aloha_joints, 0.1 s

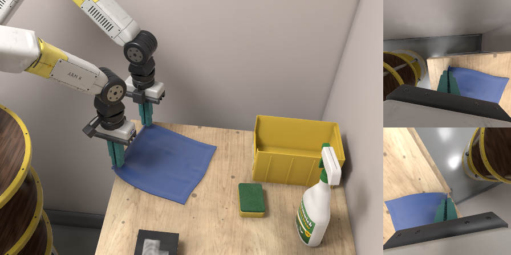R joints -13 32 14 107 -26 45 -29, 553 28 940, 6 -2 -100, -95 30 -6, 4. L joints 19 31 20 103 -25 46 -92, 607 204 941, 6 -2 -100, 95 -30 6, 3. Camera 782 -890 1951, -2 73 -68, 99 9 5
[0.330, 0.537, 0.346, 1.800, -0.440, 0.811, -1.609, 0.03, -0.228, 0.565, 0.248, 1.873, -0.456, 0.791, -0.498, 0.04]

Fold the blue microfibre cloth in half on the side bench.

[0.338, 0.487, 0.366, 1.761, -0.400, 0.952, -1.644, 0.00, -0.205, 0.515, 0.296, 1.838, -0.379, 0.905, -0.551, 0.00]
